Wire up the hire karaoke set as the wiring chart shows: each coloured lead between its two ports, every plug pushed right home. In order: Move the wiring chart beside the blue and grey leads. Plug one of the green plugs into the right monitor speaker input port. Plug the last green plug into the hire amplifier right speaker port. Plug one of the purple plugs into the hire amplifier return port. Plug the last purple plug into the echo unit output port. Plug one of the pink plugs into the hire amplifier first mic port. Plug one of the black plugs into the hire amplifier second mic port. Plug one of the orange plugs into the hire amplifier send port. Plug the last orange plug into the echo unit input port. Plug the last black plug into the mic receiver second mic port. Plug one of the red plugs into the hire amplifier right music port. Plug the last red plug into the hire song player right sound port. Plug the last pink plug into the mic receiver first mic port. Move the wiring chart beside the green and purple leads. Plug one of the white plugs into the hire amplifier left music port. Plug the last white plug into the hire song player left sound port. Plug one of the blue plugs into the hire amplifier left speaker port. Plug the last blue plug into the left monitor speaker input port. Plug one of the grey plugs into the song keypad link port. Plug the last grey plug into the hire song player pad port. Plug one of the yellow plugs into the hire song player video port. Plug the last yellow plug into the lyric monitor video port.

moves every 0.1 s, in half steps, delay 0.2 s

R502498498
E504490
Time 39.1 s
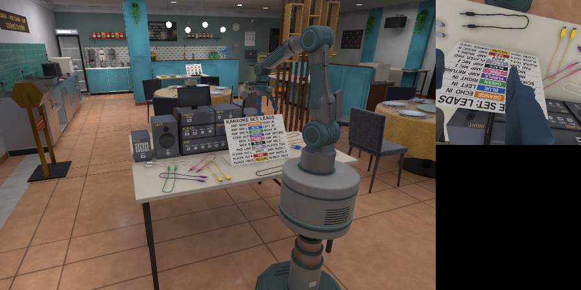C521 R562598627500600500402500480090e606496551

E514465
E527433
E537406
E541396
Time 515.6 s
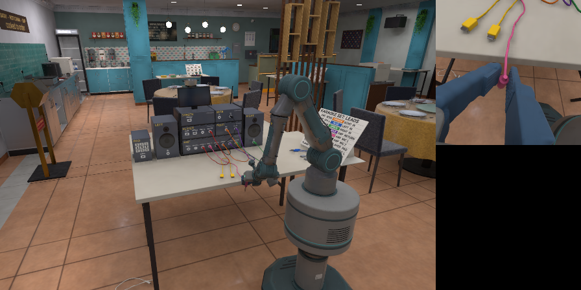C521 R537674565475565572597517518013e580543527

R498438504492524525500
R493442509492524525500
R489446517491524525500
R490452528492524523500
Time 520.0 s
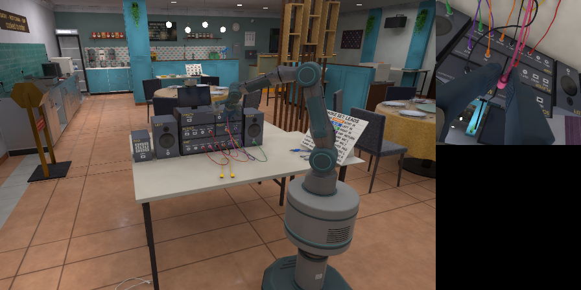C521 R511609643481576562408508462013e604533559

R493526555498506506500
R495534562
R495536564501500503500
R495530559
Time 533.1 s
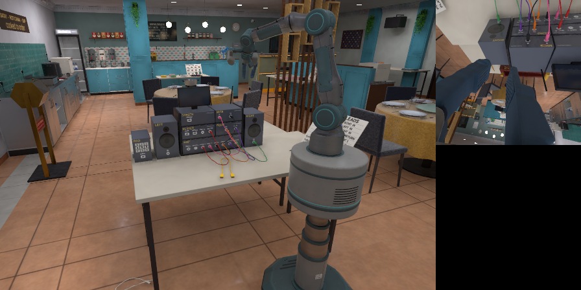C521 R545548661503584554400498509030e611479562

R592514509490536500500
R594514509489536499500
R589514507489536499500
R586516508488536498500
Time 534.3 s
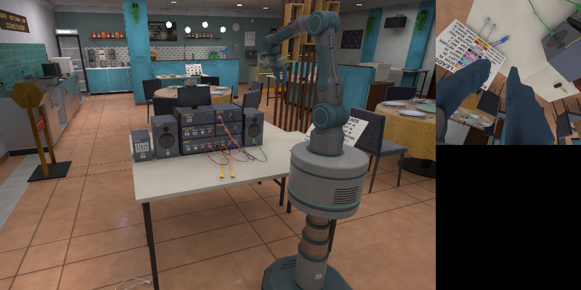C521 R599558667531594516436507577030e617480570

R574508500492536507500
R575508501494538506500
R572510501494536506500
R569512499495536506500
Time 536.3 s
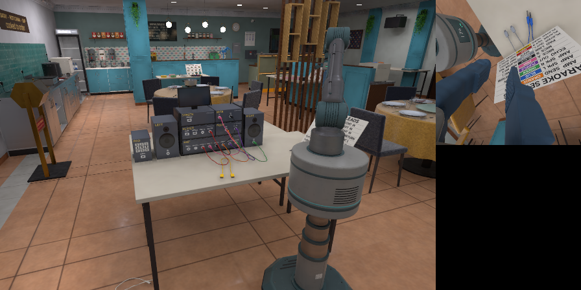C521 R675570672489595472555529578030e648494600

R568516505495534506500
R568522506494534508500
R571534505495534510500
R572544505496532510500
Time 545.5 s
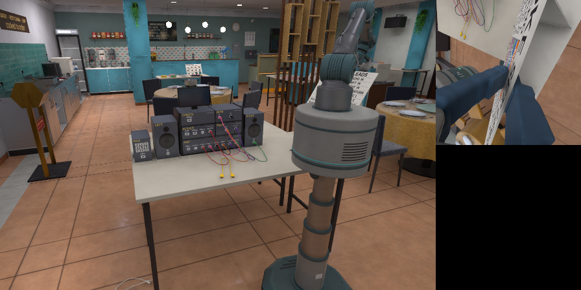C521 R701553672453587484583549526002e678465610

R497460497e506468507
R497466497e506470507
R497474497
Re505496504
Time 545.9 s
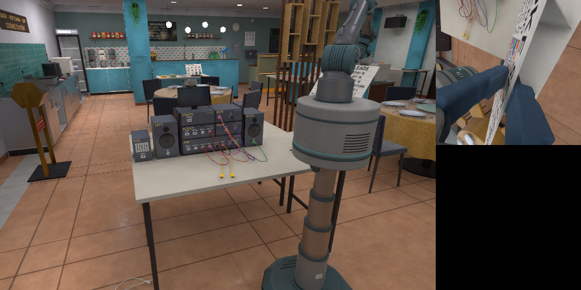C521 R701544672453587484583549526002e678456610

R498492495499500502500
R499492497
hold
hold
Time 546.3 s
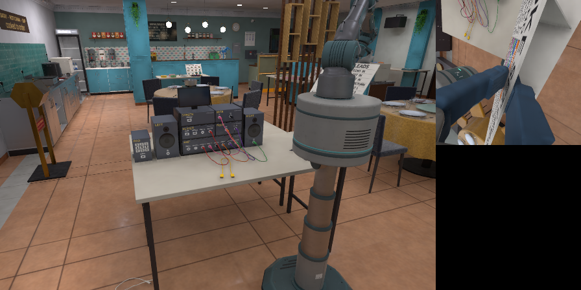C521 R701542672453587484583550526002e678452611

hold
E510489
E535464
E568432
E594407
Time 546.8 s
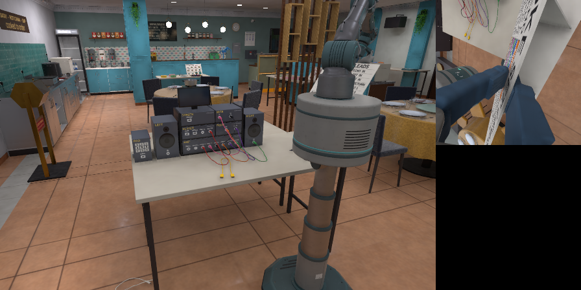C521 R701542673453587484583550526002e678452611

E601400
E586414
E555445
hold
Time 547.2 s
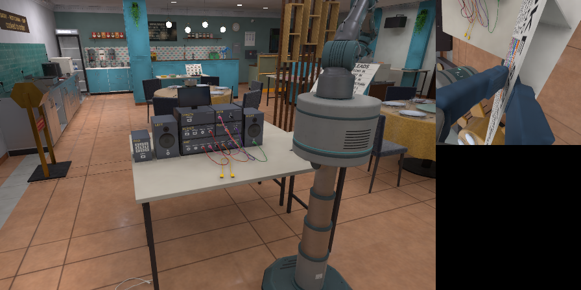C521 R701542673453587484583550526002e678452611

hold
hold
hold
hold
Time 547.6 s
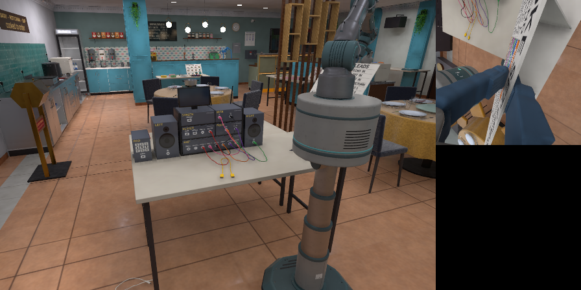C521 R701542673453587484583550526002e678452611

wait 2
B500503500
B499507500
B499512500
B498517500
B498522500
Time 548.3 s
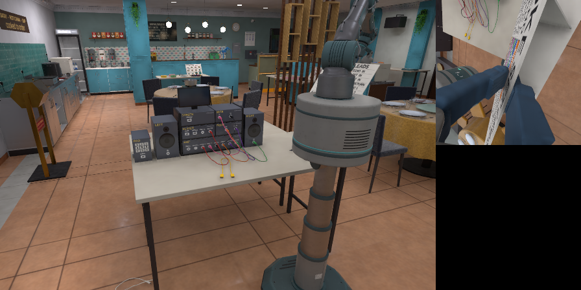C521 R700542672453587484583550526002e677452610

B497527500
B497531500
B496535500
B496540500
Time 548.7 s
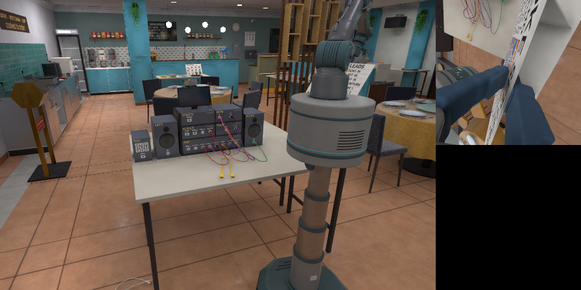C521 R691542670453587484583550526002e668452608

B496544500
B495548500
B495552500
B495555500
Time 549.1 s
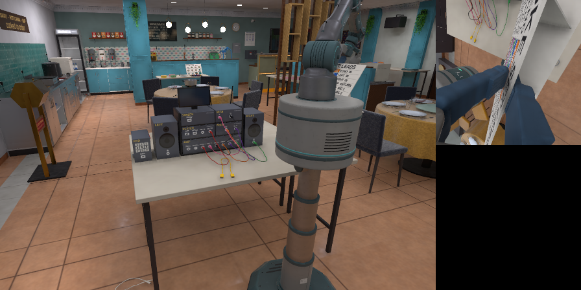C521 R676542665453587484583550526002e652452603

B494559500
B493562500
B494565500
B494567500
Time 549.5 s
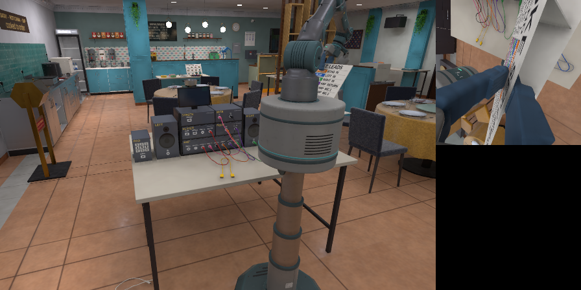C521 R654542658453587484583550526002e630452596

B493569500
B492572501
B493574501
B493575500
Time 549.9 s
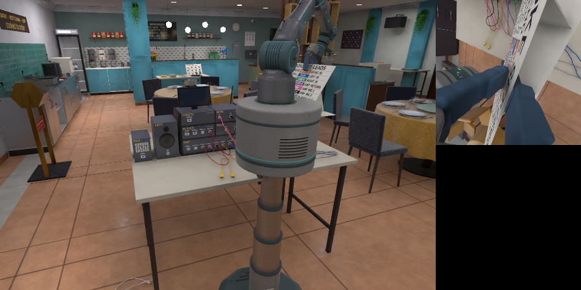C521 R626542650453587484583550526002e604452588

B492576500
B492577500
B492577500
B493577500
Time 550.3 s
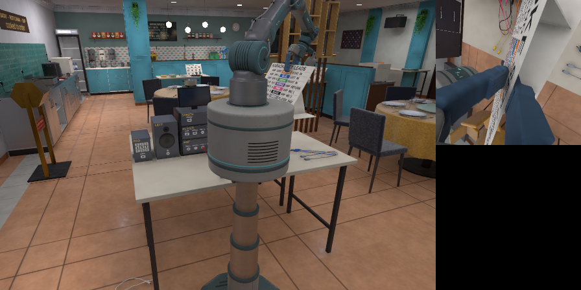C521 R596542641453587484583550526002e573452579

B493578500
B492577500
R497496495 B492576500
B493575500
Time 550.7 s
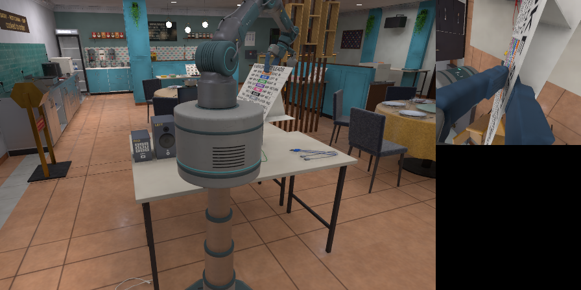C521 R565542631453587484583550526002e542452569

B493574500
B492573500
B493571500
B493568500
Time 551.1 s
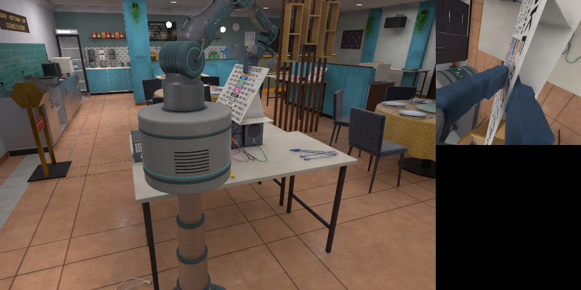C521 R534542621453587484583550526002e512452560

B493565500
B494563500
B495560500
B495557500
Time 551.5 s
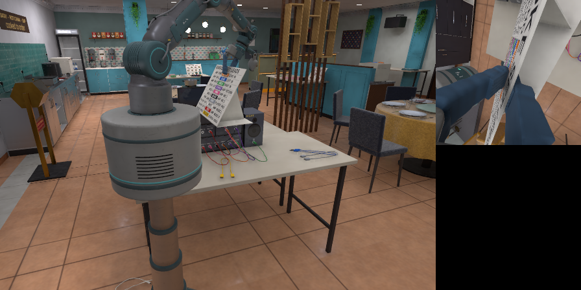C521 R506542613453587484583550526002e484452551

B494553500
B495550500
B495546500
B496541500
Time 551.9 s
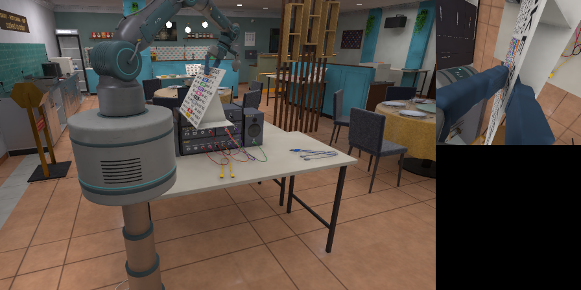C521 R483542606453587483583550526002e461452544

B496537500
B497533500
B497528500
B498523500
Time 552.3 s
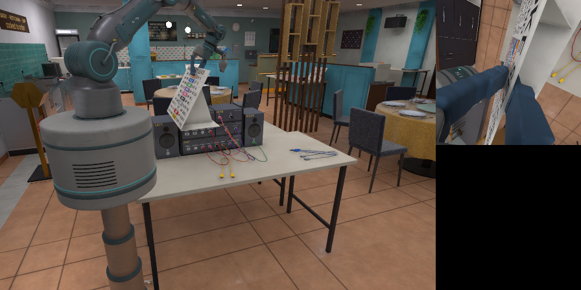C521 R466542600453587484583550526002e444453539

B498519500
B498514500
B499509500
B500504500
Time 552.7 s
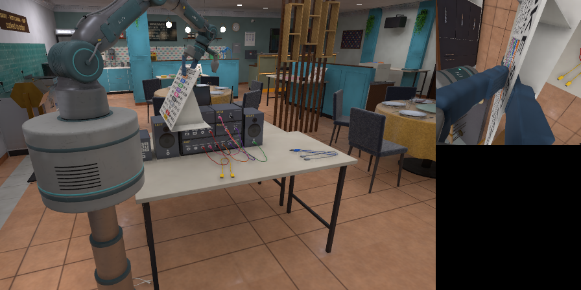C521 R456542597453587484583550526002e434453536

hold
hold
hold
hold
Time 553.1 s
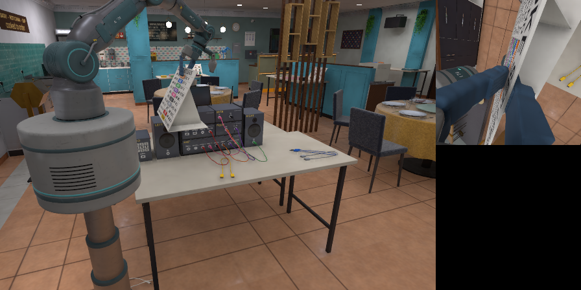C521 R454542597453587484583550526002e431453535

hold
hold
hold
R487496494500492500500
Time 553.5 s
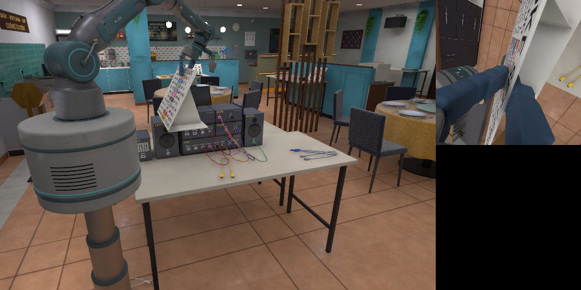C521 R454542597453587484583550526002e431452535

R473496492500482500500
R455496493500472502500
R446496493500466502500
R445494490499464502500
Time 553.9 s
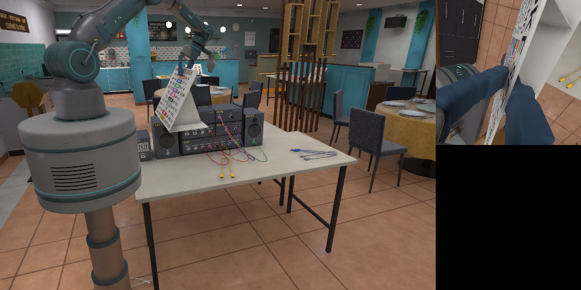C521 R452542596454587481581549531002e429451536

R448494485500464500500
R450494486501464503500
R447494489501464503500
R447494492499464502500
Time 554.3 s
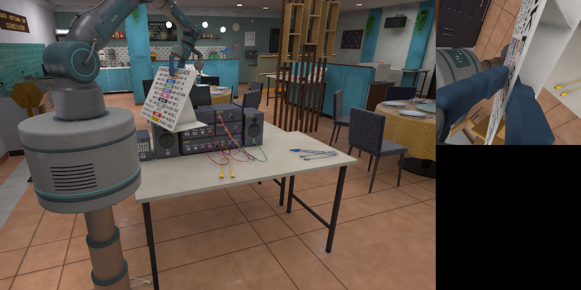C521 R441542595461587469570550551002e422449538

R447492493500464500500
R446494491499464502500
R446494491500464503500
R445494492500464503500
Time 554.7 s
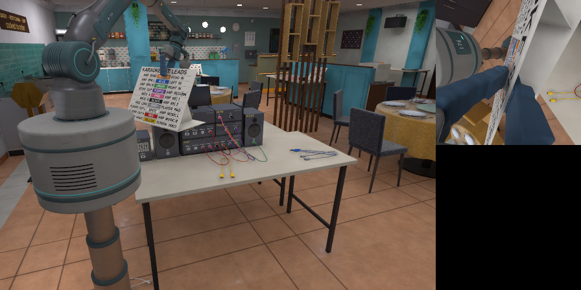C521 R430542593470587460553550568002e414446540

R445492491501464502500
R445494488500464500500
R448494488498466501500
R450496491498466501500
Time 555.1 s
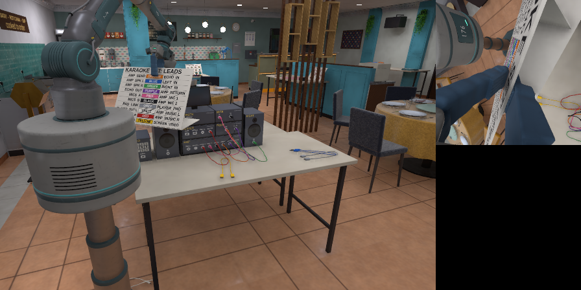C521 R419542592482587454532550580002e405443540

R449498495499464503500
R447498495501464502500
R443496496501464502500
R440496497500464500500
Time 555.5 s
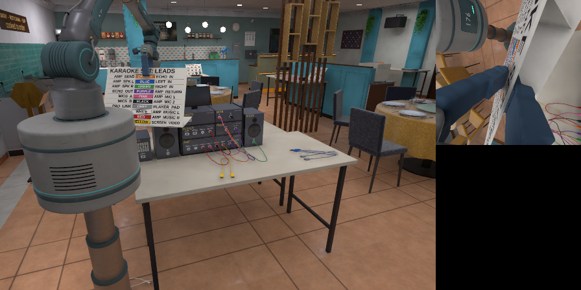C521 R409542591495586450510550586002e396441540

R439496499498464500500
R440496501498464500500
R442498499500464502500
R442500497500464502500
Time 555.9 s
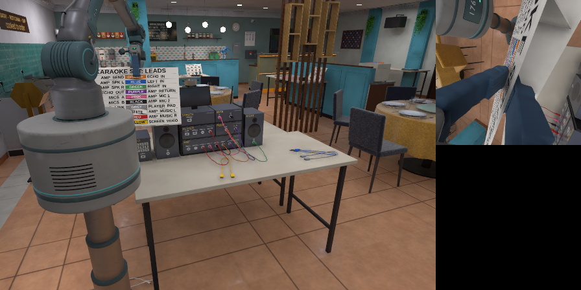C521 R397542591508587451486550585002e386439540

R442500495500464500500
R442500497498464500500
R440500499500464500500
R439500500499464502500
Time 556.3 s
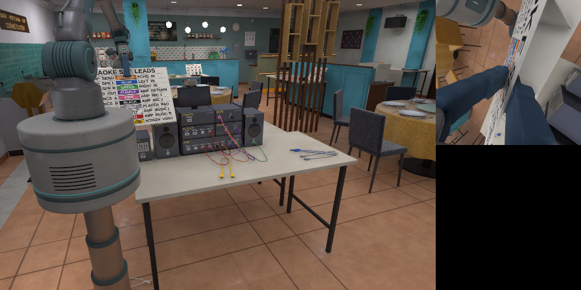C521 R385542591521587455463550578002e377438538

R440500499499464502500
R442502500500464500500
R443502501500464500500
R443502502498464499500
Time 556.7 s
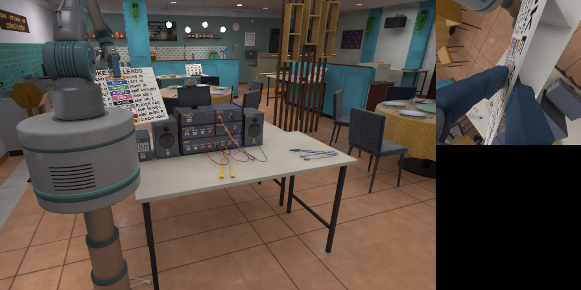C521 R372543592532587462443550565002e368437536

R442502502499466502500
R441500500500464500500
R442498497500464500500
R442498499500464500500
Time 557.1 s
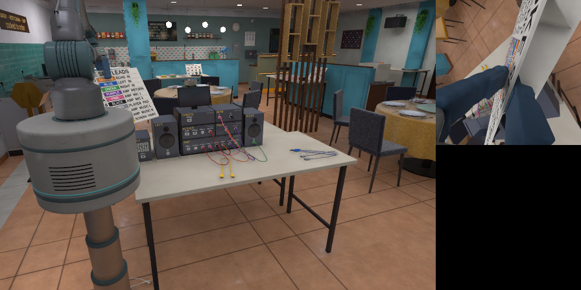C521 R360544593542587472428550548002e360438534

R442502502498464501500
R442508505498464501500
R442516506500464500500
R439516505500464500500
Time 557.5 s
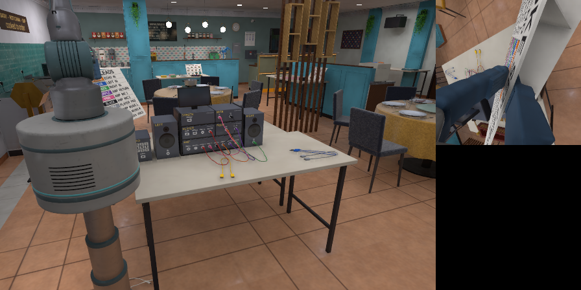C521 R347545593548587485418550526002e352438531

R436516505500464500500
R435514505500464500500
R436516506500464500500
R436516505500464500500
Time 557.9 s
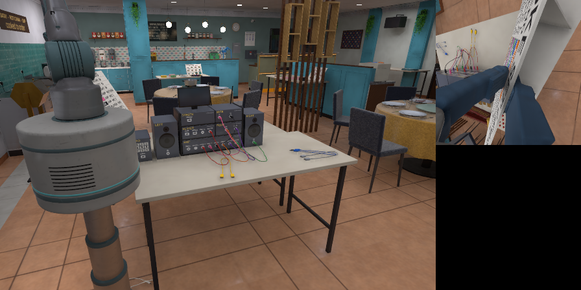C521 R334549595550587498414550503002e344440529

R436516507500464502500
R438516507500464502500
R440516507500464500500
R439516504500464500500
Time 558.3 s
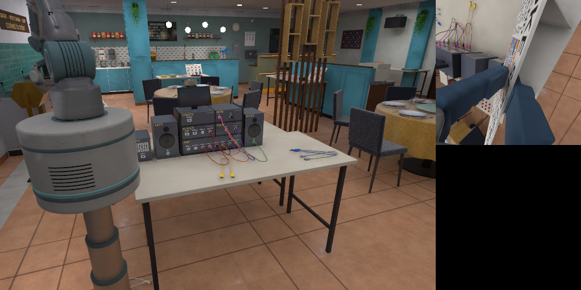C521 R319554597549587512416550480002e336443527

R438518504500462500500
R439520504500462500500
R441520505500464500500
R438518508500464500500
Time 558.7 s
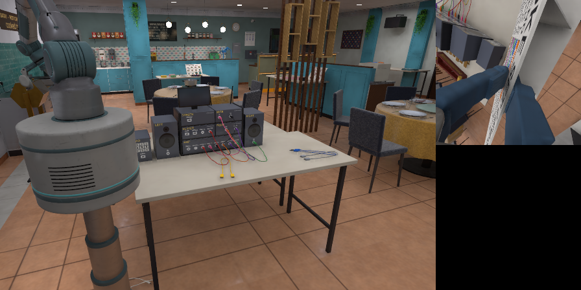C521 R305558599543587524424550457002e330446526

R436514510500464500500
R436514510500464500500
R438516508502464501500
R442514505502468501500
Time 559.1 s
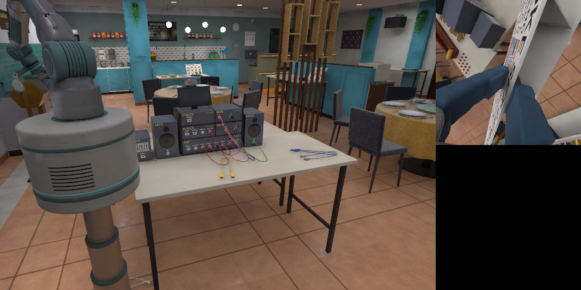C521 R292563601535587535439550438002e324450525

R452510502500472500500
R465506501500478500500
R477502501501484502500
hold
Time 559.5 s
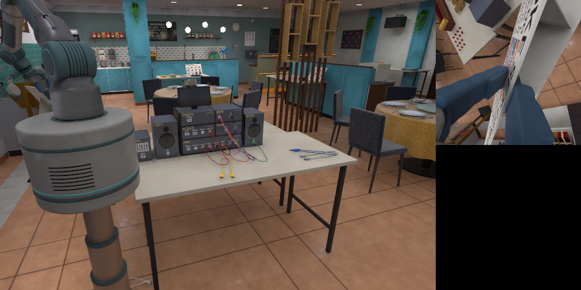C521 R279567603526587542455549425002e320454524

R500496497
R502496496502500499500
hold
hold
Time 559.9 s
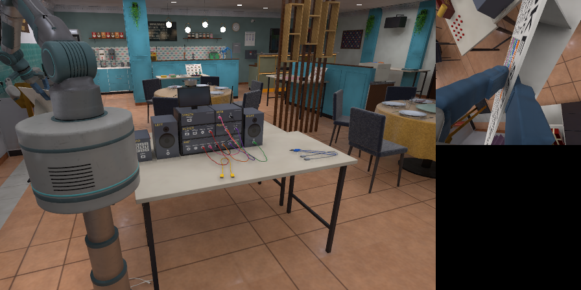C521 R276567603522587544460549422002e319454524

hold
R504494499
R504496499
R503500498
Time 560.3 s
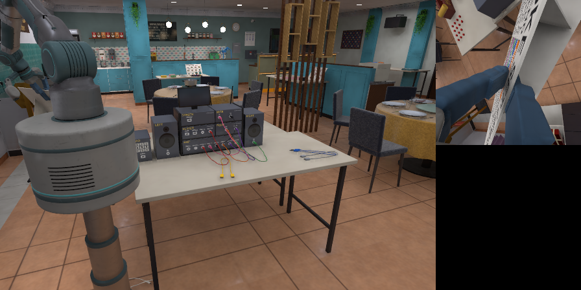C521 R275568603523587544461550423002e319454524

R503508498e497518502
R503516498502498499500e498528501
R503522498e498534501
R503526498e498538501
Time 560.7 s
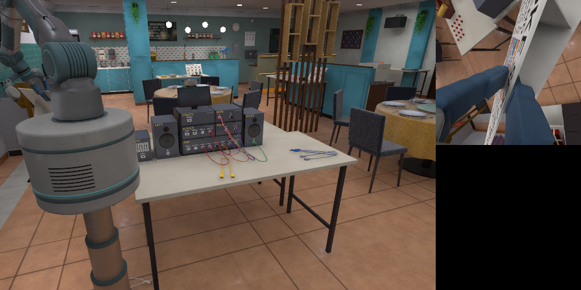C521 R275569603523587544461550423002e319455524

R503532498e498544504
R503542498e496550505
R503546498e495552506
R503546498e496552505
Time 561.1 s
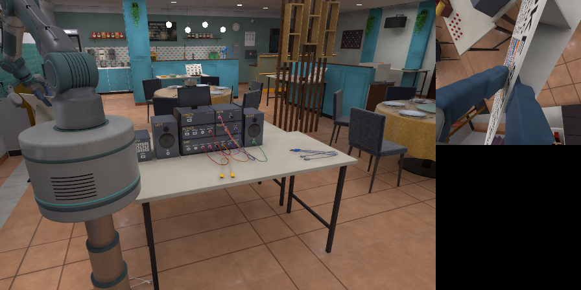C521 R276577603523587545462550422002e319462524

R503542498e497550502
R503538498e497550502
R503536498e497548502
R502536496e497548502
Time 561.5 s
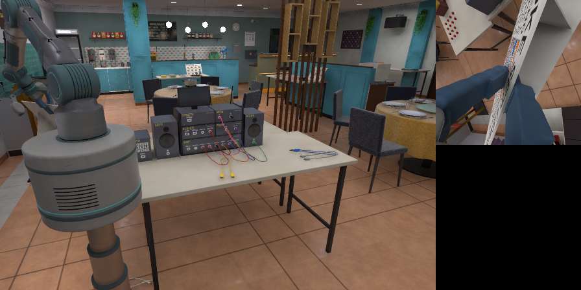C521 R276587603523587545462550422002e319472524

R502538496e497548502
R503536498e498548504
R503536498e498548504
R502536499e500548503
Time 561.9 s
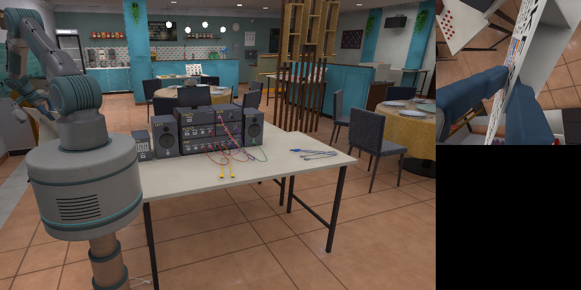C521 R275596603523587545462550422002e318481524

R503540498e498550504
R503538498e498548504
R503536498e498546504
R502534499e498546504
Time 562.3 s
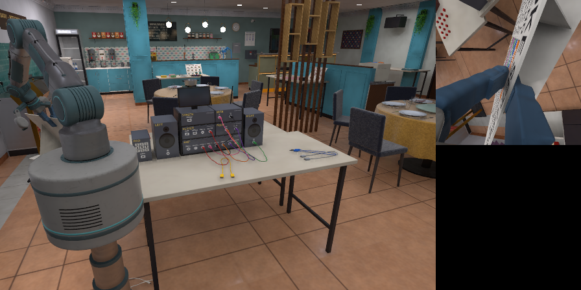C521 R276605603523587545462550422002e319490524

R503534498e498546504
R503536498e500546503
R503540498e498548504
R503536498e498546504
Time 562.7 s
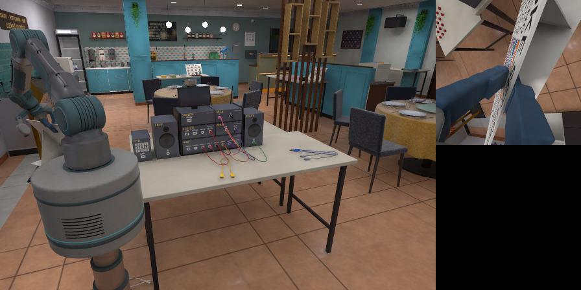C521 R276614603523587545462550422002e318499524

R502534499e500544503
R502532499e498544501
R503536498e497546502
R503536498e497546502
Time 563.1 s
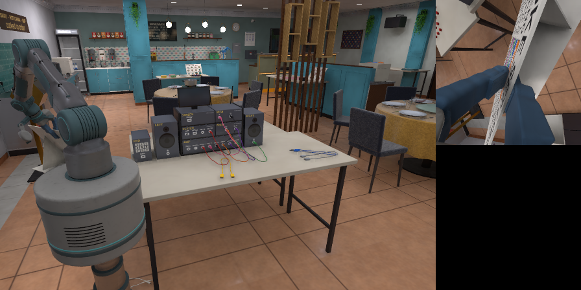C521 R275622603522587545462550422002e319507524

R503536498e498546501
R502538499e498548501
R502536499e498548501
R503538498e497548502
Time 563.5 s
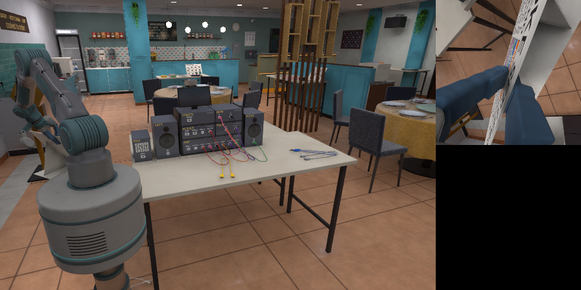C521 R276631603523587545462550422002e319516524

R503538498e497548502
R503540498e497548502
R502536499e498546501
R502538499e497546502
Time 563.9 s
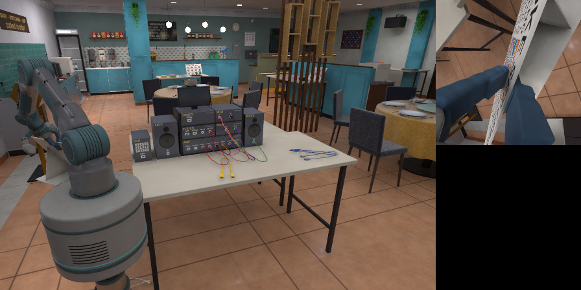C521 R276640603523587545462550422002e319525524

R502534499e498544501
R503536498e498546501
R502534496e498546501
R503538498e497548502
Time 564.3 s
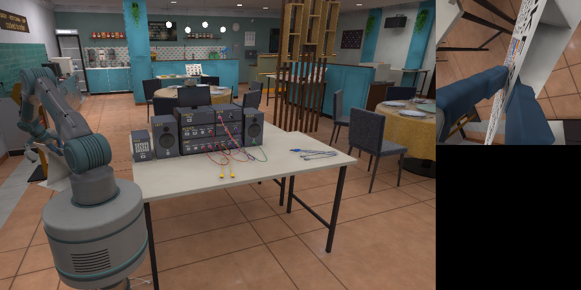C521 R276649603523587545462550422002e318534524

R502538499e497548502
R502538499e498548504
R502536499e498546501
R503532498e500544500
